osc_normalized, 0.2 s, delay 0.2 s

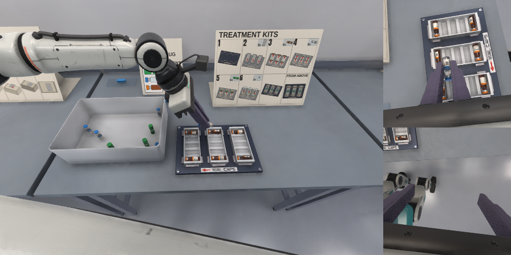R 290 -329 322, 0 0 -100, 0 -100 0, 128. L 459 24 114, 10 -48 -87, -98 -20 0, 14. Base. Head 10 52. Camera 144 13 487, 60 11 -79, 17 -98 0

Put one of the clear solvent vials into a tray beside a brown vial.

[0.000, 0.000, 0.000, 0.000, 0.000, 0.000, -1.00, 0.002, -0.045, -0.112, -0.050, -0.013, 0.000, 0.93, 0.000, 0.000, 0.000, 0.000, 0.000]
